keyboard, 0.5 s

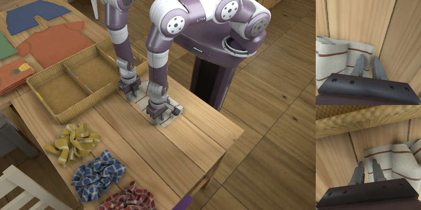R -133 813 677, 0 100 0, 72 0 69, 26. L -2 814 539, 0 100 0, -72 0 -69, 26. Base. Camera 831, 0 79 61, 100 1 0

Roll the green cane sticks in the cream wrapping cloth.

R> d1 f6 L> f6
